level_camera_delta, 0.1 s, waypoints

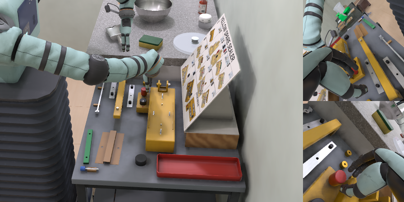R 18 898 1292, 0 100 0, 5 0 100, 27, tips 13 19 105, 18 59 105, 4 57 105. L -81 784 1411, -1 100 0, -14 0 99, 33, tips 13 -16 104, 18 -62 105, 3 -62 105. Base. Camera 1769, 2 60 80, 100 -4 0

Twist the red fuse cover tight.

R467509499500499499501t501501500i500501500m500502500 L499499500500501499499t500500500i500501500m500500500 B500500500
